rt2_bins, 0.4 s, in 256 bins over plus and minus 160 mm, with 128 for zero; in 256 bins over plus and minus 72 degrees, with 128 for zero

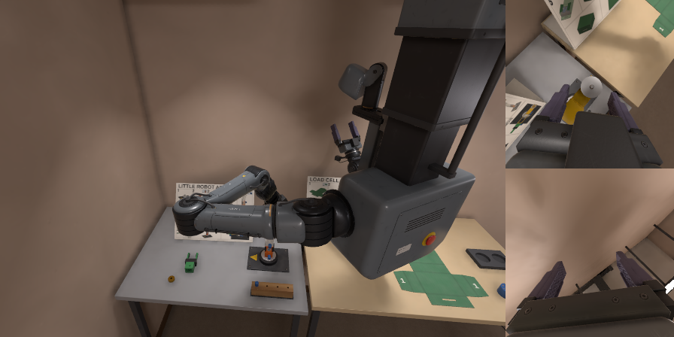R 503 -248 600, 68 0 73, 0 100 0, 94. L 361 111 282, 2 -52 -86, -100 -4 1, 74. Base. Camera -361 591 1017, 79 -35 -50, -40 -92 1

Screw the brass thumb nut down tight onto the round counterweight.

0 128 128 128 128 128 128 0 135 187 170 128 128 128 107 128 128 128
